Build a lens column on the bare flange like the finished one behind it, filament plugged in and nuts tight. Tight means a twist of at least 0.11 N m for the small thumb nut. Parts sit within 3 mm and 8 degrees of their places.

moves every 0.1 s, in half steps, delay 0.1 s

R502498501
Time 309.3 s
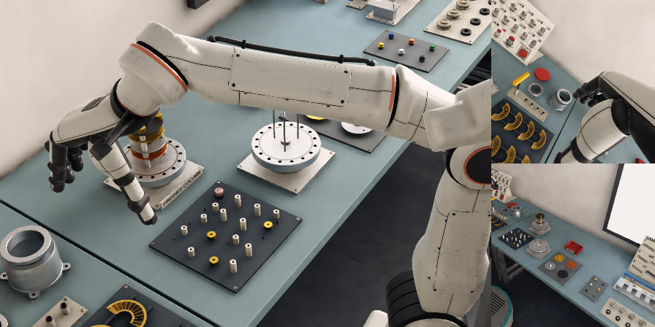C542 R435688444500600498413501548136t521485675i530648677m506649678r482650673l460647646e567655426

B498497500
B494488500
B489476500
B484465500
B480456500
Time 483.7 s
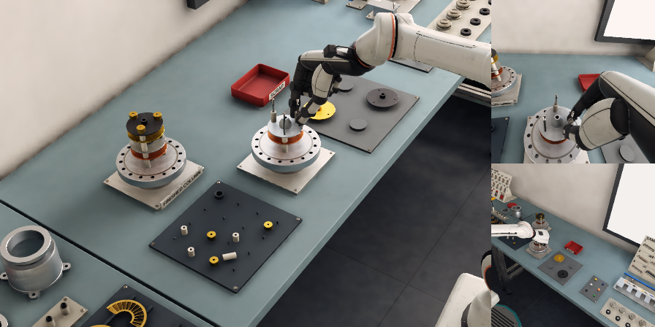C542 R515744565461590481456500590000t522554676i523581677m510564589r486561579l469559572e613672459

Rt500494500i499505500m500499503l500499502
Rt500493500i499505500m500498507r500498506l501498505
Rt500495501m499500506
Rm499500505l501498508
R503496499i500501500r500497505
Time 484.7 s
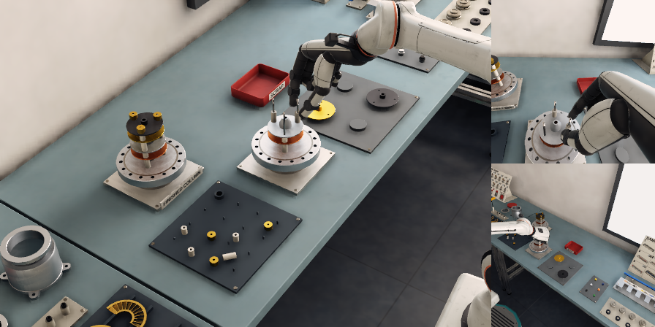C542 R516736565461590481456500590011t521544677i522590678m509562600r486555591l470555584e613672458

R500454500500500500500m500500503r500501502
R500476500m500500503
Rm500500503
hold
R500500500
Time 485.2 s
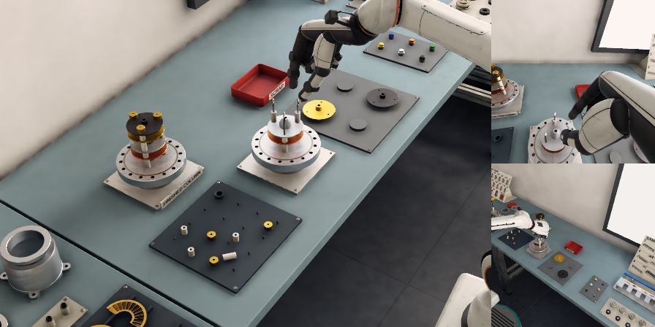C542 R515726564461590481457500590011t521544677i522590678m509562605r486557593l470555584e614672457

hold
Rt500494501i499508502
Rt499476503i498527504
Rt500458502i499543501
Rt500454498i500542497
Rt501466495i502529495
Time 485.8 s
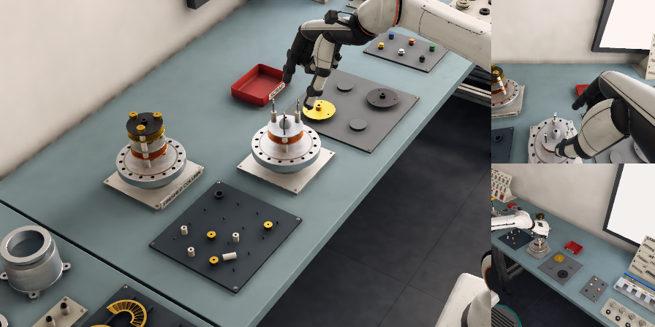C542 R515726564461590481456500590063t521510680i520627681m509562606r486557593l470555584e614672458

hold
Rt500493498i500505498
hold
Rt500503501i500498501
R497488489t500511501i500496500
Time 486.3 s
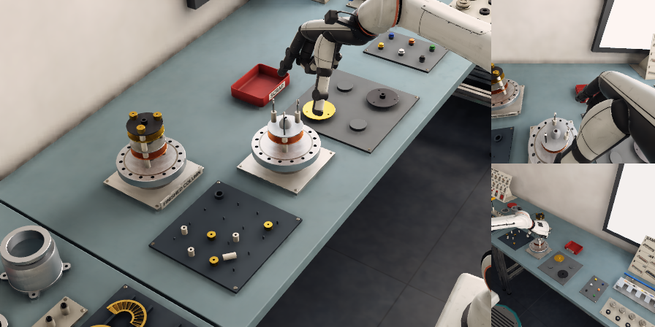C542 R515726564461590481456500590097t521484675i521643678m509562606r486557593l470555584e614672458

R488470473t500511501i500491500
R477474448501502498500t500511500i500487500
R466498423t500511500i500488500
R459526406501502498500t500512500i500488500
R457540402t500512500i500488500
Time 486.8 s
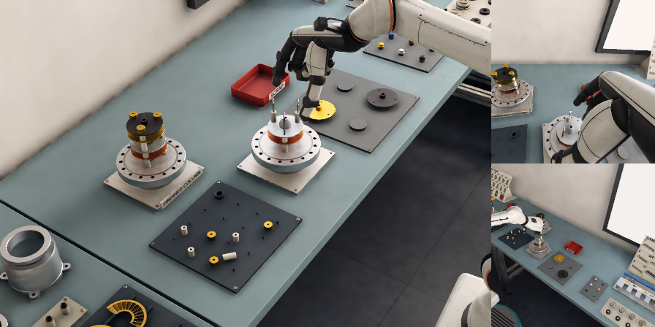C542 R510724551461590482458500591070t521503677i522627678m509562606r486557593l470555584e618673453

R458548405t500511500i500488500
R457552409499500497500t500511500i500488493
R460554408499502497500t500509497i500488486
R464556406t500509491i502488480
R467556408t501510483i502490486
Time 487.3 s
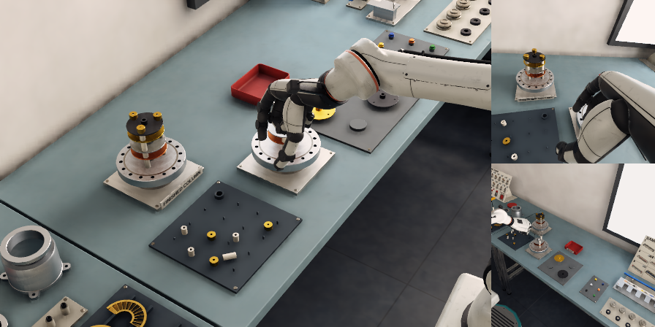C542 R499738525463591484460499591041t522521675i522605666m509562606r486557593l470555584e628674452

R469554413498500499500t501506487i502490494
R466552414498502499500t500504490i501494499
R461550411498502499500t501507493i501495500
R462552414t502511495i501496500
R465558420498500499500t502510498
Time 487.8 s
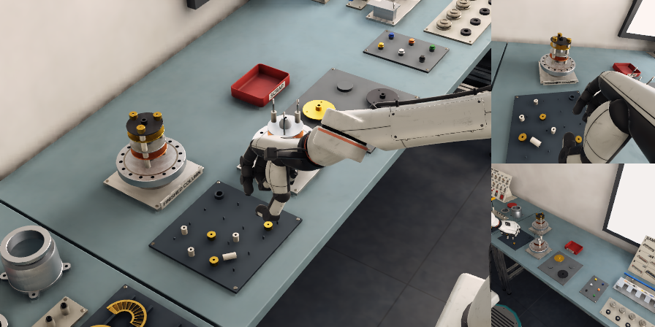C542 R489752501463592486461499592022t523534656i525592656m509562605r486557593l470555584e629674459

R474562441498500499500t501507500i500498500
R486564472t500502500
R498548492t500501500
R502520501497500501500t500498500i500499500
Rt500501499i500497499m500500498r500501499l501500499
